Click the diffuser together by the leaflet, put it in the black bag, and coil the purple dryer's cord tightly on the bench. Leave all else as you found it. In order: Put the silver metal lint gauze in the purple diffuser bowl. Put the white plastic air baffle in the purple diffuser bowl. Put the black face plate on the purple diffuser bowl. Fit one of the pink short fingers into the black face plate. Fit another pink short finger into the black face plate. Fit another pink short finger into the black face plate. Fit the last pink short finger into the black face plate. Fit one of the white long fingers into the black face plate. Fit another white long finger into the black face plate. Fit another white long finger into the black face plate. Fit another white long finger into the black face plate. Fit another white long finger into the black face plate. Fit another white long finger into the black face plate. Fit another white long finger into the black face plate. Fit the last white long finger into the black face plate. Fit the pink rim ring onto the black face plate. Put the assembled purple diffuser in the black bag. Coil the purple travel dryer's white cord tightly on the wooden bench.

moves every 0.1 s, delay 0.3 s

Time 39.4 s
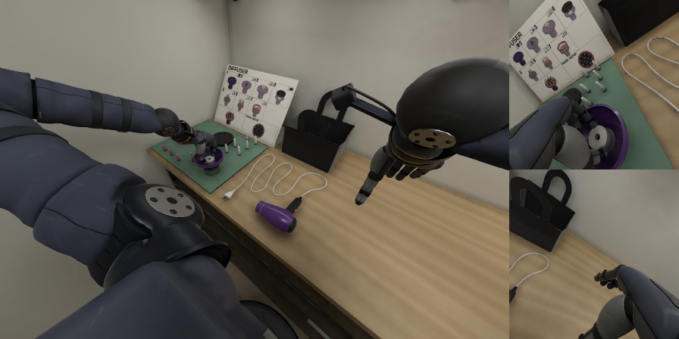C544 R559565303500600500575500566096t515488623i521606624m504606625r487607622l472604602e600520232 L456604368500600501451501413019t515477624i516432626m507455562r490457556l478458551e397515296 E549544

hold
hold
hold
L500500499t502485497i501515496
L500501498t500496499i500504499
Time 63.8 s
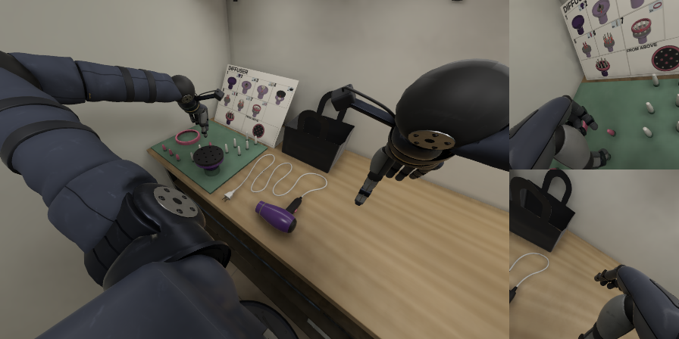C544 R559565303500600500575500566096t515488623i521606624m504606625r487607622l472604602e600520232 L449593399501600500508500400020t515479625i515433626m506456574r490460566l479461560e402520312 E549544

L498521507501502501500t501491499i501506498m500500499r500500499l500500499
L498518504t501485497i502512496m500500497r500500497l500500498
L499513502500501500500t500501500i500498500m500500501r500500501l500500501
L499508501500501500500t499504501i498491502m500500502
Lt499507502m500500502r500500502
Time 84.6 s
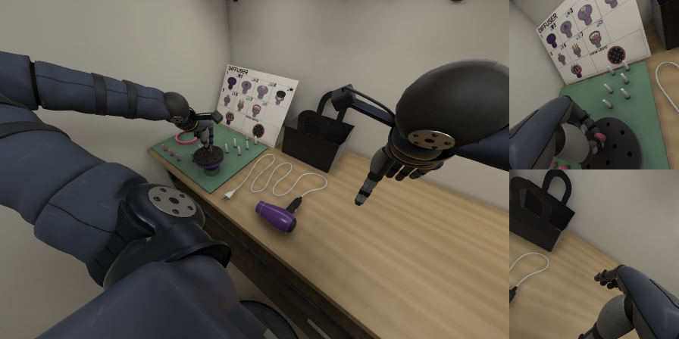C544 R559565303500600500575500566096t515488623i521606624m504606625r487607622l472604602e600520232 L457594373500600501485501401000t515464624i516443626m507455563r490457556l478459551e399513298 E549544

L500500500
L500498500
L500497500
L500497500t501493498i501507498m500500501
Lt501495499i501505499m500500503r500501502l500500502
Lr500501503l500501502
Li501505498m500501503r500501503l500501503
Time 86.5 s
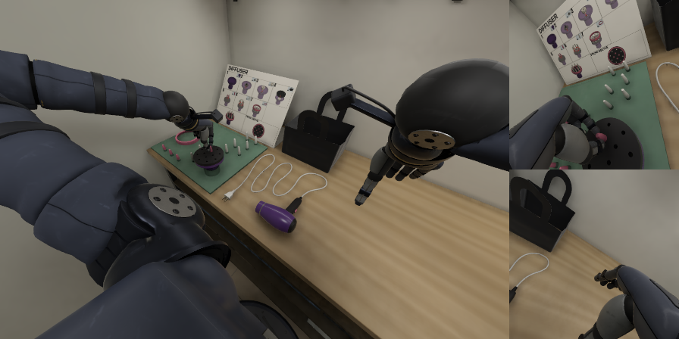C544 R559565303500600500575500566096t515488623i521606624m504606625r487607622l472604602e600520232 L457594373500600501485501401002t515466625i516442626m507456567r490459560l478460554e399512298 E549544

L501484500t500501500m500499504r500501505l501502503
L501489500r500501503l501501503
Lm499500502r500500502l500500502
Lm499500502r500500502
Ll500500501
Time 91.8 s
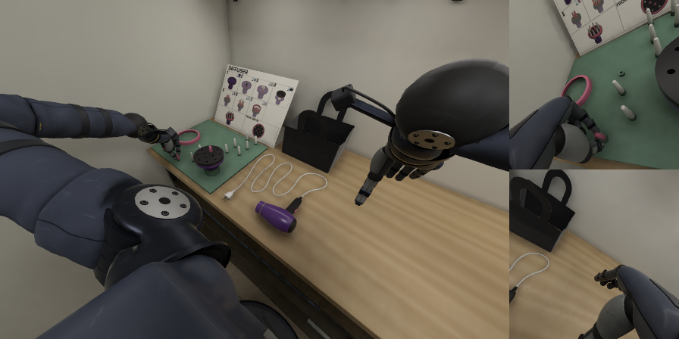C544 R559565303500600500575500566096t515488623i521606624m504606625r487607622l472604602e600520232 L417613384500600500485500401000t515464625i516442625m506456573r490460565l479461558e392525294 E549544

Lm500500497r500499498l499499498
Ll499499499
Lm500500499l500499500
hold
L500496500
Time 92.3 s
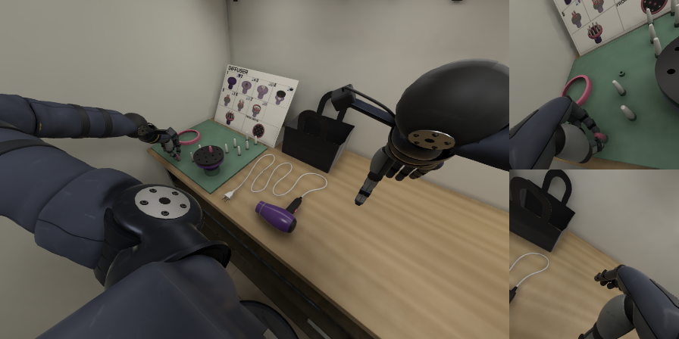C544 R559565303500600500575500566096t515488623i521606624m504606625r487607622l472604602e600520232 L417613384500600500485500401000t515464625i516442626m506456568r491460560l479460554e392525294 E549544

L500491499
L501484498
L503478498500501500500
L506474497500502500500
L508472496500502500500
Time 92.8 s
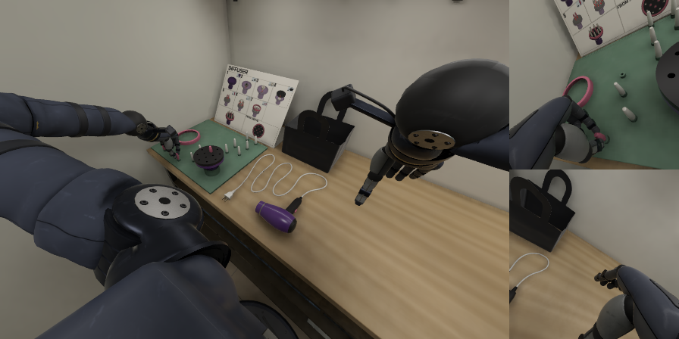C544 R559565303500600500575500566096t515488623i521606624m504606625r487607622l472604602e600520232 L417611383500600499485499401000t515464625i516442626m506456567r491459559l479459554e392524293 E549544

L510471496500503500500
L510471496500503500500
L511471496500504499500
L512472496500504499500
L515476494500503500500
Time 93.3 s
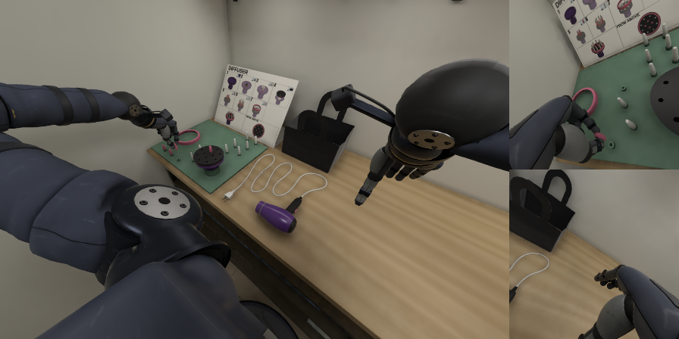C544 R559565303500600500575500566096t515488623i521606624m504606625r487607622l472604602e600520232 L421596382499600500481500402000t515464625i516442626m506456567r491459559l479459554e392521288 E549544

L519484492500503500500
L524491490500503500500
L527495489500503500500t501495498m500500501r499500501l500501501
L528496489500503500500
L527496489500503499500
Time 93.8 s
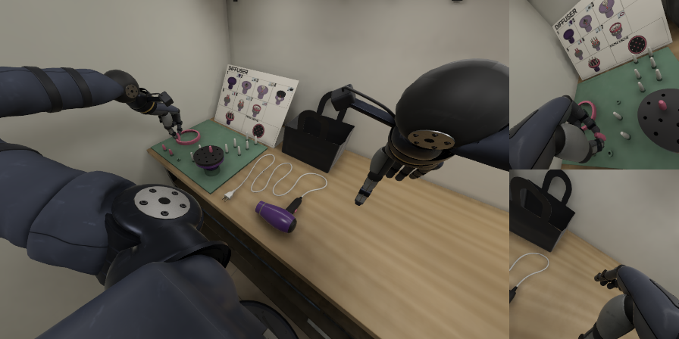C544 R559565303500600500575500566096t515488623i521606624m504606625r487607622l472604602e600520232 L429584379500600500474500403000t515464625i516442626m506456567r491459559l479459554e392518284 E549544

L528497488500504499500e500500502
L529497488500504500500e497507504
L529497488500503500500e499505506
L528497489499503499500
L527500489499503499500
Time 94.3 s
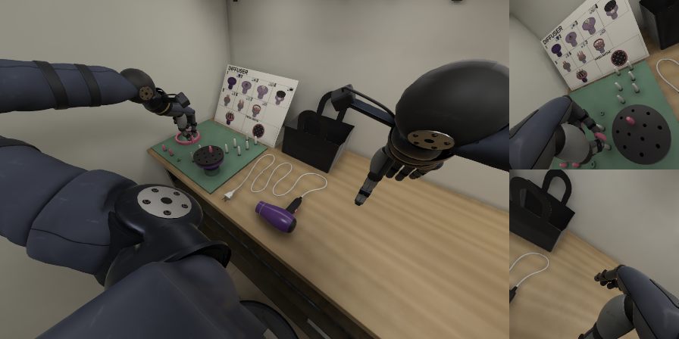C544 R559565303500600500575500566096t515488623i521606624m504606625r487607622l472604602e600520232 L444582372500600500468500405000t515464624i516442626m506456568r490459560l478460555e394515284 E549544

L523504491500503500500
L517510493
L509516496
L503517498
L500513499
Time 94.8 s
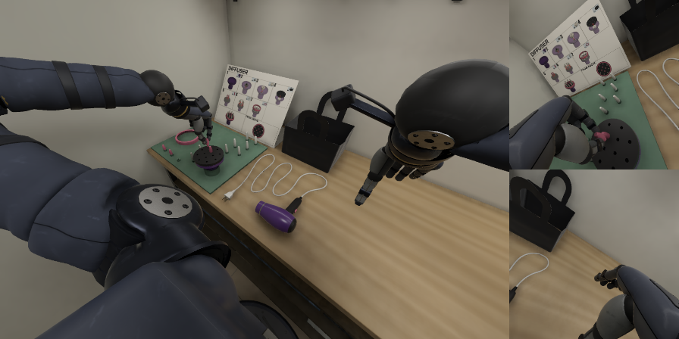C544 R559565303500600500575500566096t515488623i521606624m504606625r487607622l472604602e600520232 L457582367500600500464500407000t515464624i516442626m506456568r490459560l478460555e394515288 E549544

L500508500
hold
hold
L500500500
hold
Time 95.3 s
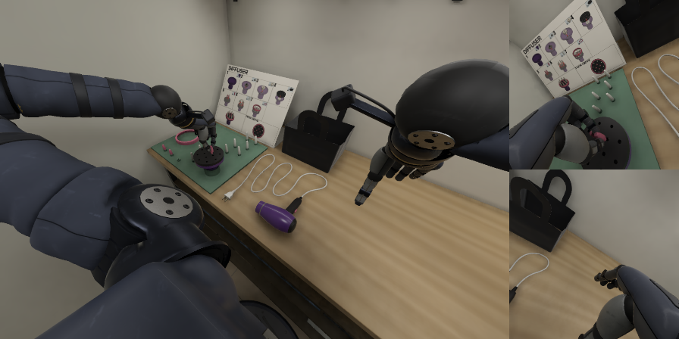C544 R559565303500600500575500566096t515488623i521606624m504606625r487607622l472604602e600520232 L460590366500600500463500407000t515464624i516442626m506456568r490459560l478460555e395516291 E549544

L500501500
L500502500
L500502501
L500502501
L500502500
L500501500
hold
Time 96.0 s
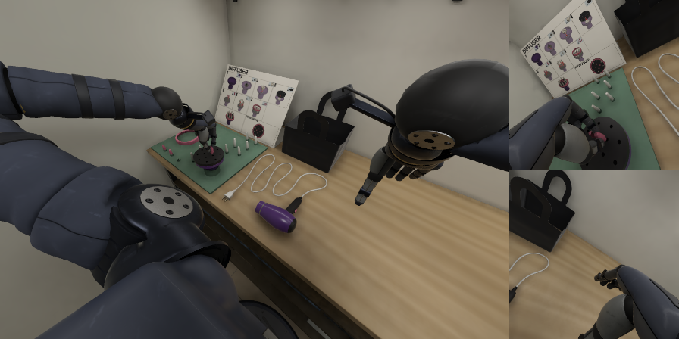C544 R559565303500600500575500566096t515488623i521606624m504606625r487607622l472604602e600520232 L460590367500600500463500407000t515464624i516442626m506456568r490459560l478460555e395516291 E549544

L500500500
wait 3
L500501500
L500502500
L500503500
L500503500
L500504499
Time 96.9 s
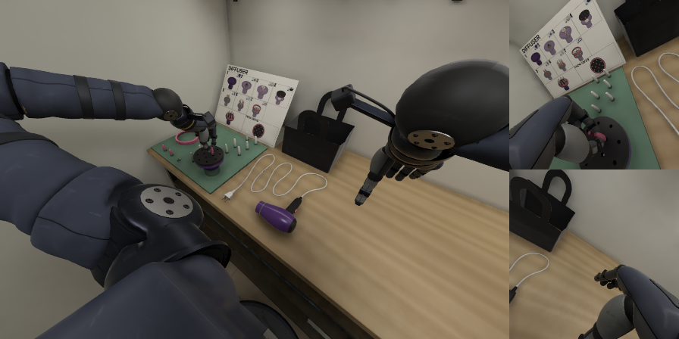C544 R559565303500600500575500566096t515488623i521606624m504606625r487607622l472604602e600520232 L460591367500600500463500407000t515464624i516442626m506456568r490459560l478460555e395516292 E549544

L500504499
L500504500
L500503500i501507498
L500503500t501494499i501508497m500500499r500499499l500499499
Lt501493499i501509497m500500498r500499498l500499498
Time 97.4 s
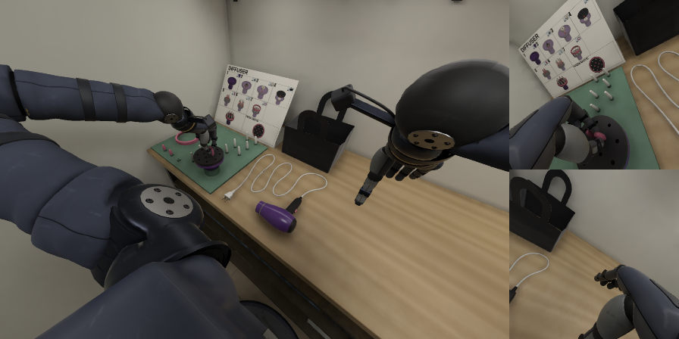C544 R559565303500600500575500566096t515488623i521606624m504606625r487607622l472604602e600520232 L460593367500600500463500407000t515463624i516442626m506456568r490459560l478460555e395516293 E549544

L500503499t502491498i501509497m500500497
Lt502489497i501509497m500500497r500499497l501499498
L500502501
L499501501i502510497m500499498l500499498
Lr500499499
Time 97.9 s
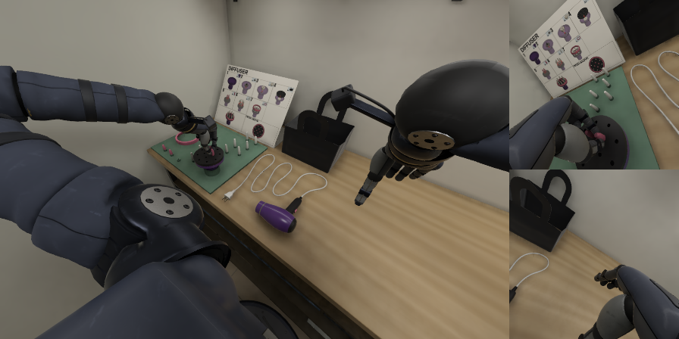C544 R559565303500600500575500566096t515488623i521606624m504606625r487607622l472604602e600520232 L460593367500600500463500407000t515464625i516443625m506456566r490458559l478459553e395517293 E549544

hold
L500500500
L499501501
L500502500
L500503500t501491497i501509497r500500499
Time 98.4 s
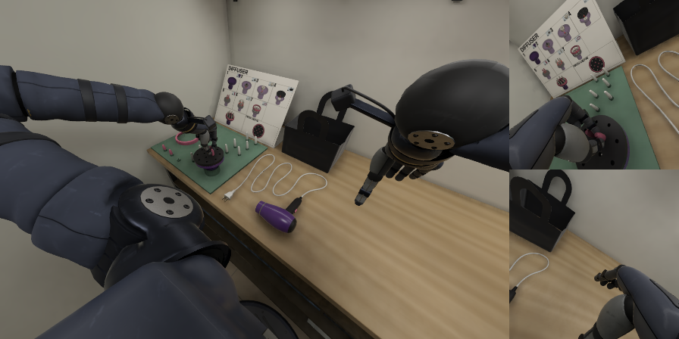C544 R559565303500600500575500566096t515488623i521606624m504606625r487607622l472604602e600520232 L460593367500600500463500407000t515464625i516443626m507455563r490457556l478458551e395517293 E549544

Lt501490496i501510496
L501503499
L501503499
L500503500t502490497
L500504500
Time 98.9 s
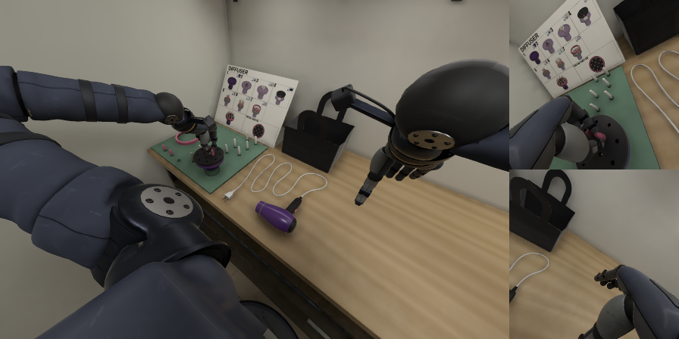C544 R559565303500600500575500566096t515488623i521606624m504606625r487607622l472604602e600520232 L460593367500600500463500407000t515464625i516443625m507455563r490457556l478458551e395517293 E549544

hold
L500504500
L499505500
hold
L500503500
